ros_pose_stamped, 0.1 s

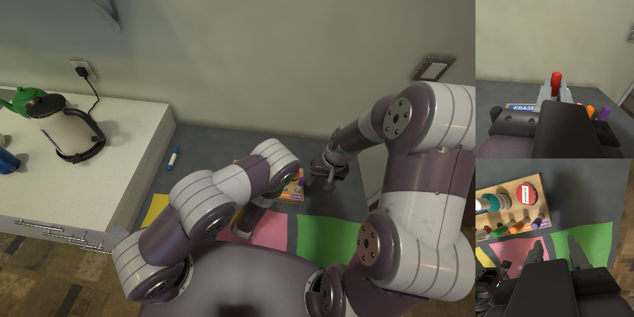R 403 -196 980, 3 1 -100, -2 -100 -1, 50. L 437 -6 987, 98 -17 4, -17 -99 0, 17. Base. Head 10 55. Camera 14 11 1613, 57 10 -82, 17 -99 0
right_pose: {position: {x: 0.4035, y: -0.1960, z: 0.9798}, orientation: {x: -1.000, y: 0.008, z: -0.017, w: 0.005}}
right_gripper: {position: 0.0501}
left_pose: {position: {x: 0.4374, y: -0.0061, z: 0.9870}, orientation: {x: 0.690, y: -0.058, z: 0.719, w: 0.061}}
left_gripper: {position: 0.0171}
base: {forward: 0.0000, left: 0.0000, turn_left: 0.000}
head: {pan: 0.167, tilt: 0.955}

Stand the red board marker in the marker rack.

right_pose: {position: {x: 0.4031, y: -0.1960, z: 0.9799}, orientation: {x: -1.000, y: 0.008, z: -0.017, w: 0.005}}
left_pose: {position: {x: 0.4363, y: -0.0061, z: 0.9622}, orientation: {x: 0.693, y: -0.059, z: 0.716, w: 0.061}}
left_gripper: {position: 0.0000}
